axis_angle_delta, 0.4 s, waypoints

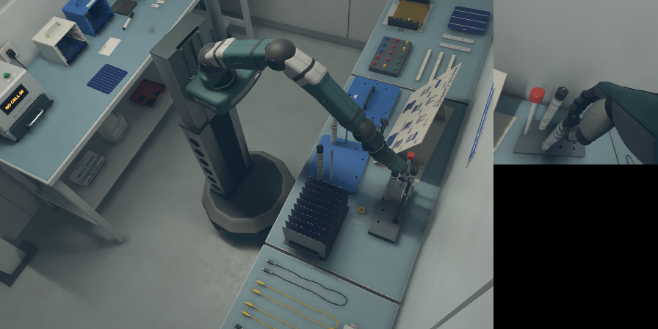R 784 35 246, 6 20 -98, 97 -25 1, 37, tips 15 21 124, 24 72 126, 7 73 125. Base. Camera 945 -739 1564, -41 34 -85, 80 57 -16

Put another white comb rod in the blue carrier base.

position: 0.0 0.0 0.0; rotation: -0.75 -0.08 -0.66 0.1; gripper: 2.0; thumb: 0.0 0.8 0.0; index: 0.0 -1.1 0.0; middle: 0.0 -0.9 0.0
base: 0.0 0.0 0.0
